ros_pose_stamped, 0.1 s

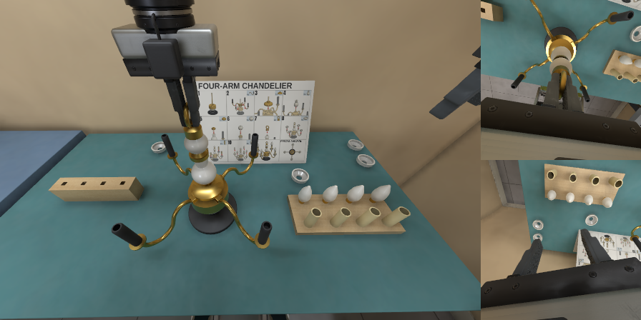R 364 -352 355, 20 -8 -98, -32 94 -14, 64. L 363 85 329, 0 0 -100, 1 -100 0, 8. Base. Head 0 46. Camera 120 0 475, 70 0 -72, 0 -100 0
right_pose: {position: {x: 0.3639, y: -0.3518, z: 0.3554}, orientation: {x: -0.170, y: 0.980, z: -0.057, w: 0.091}}
right_gripper: {position: 0.0644}
left_pose: {position: {x: 0.3630, y: 0.0845, z: 0.3289}, orientation: {x: -1.000, y: -0.006, z: 0.001, w: 0.001}}
left_gripper: {position: 0.0076}
base: {forward: 0.0000, left: 0.0000, turn_left: 0.000}
head: {pan: -0.001, tilt: 0.800}

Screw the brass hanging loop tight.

right_pose: {position: {x: 0.3643, y: -0.3515, z: 0.3557}, orientation: {x: -0.170, y: 0.980, z: -0.057, w: 0.091}}
left_pose: {position: {x: 0.3630, y: 0.0848, z: 0.3290}, orientation: {x: -0.972, y: 0.236, z: 0.005, w: 0.001}}
left_gripper: {position: 0.0000}
base: {forward: -0.0002, left: 0.0001, turn_left: 0.000}
head: {pan: 0.001, tilt: 0.797}
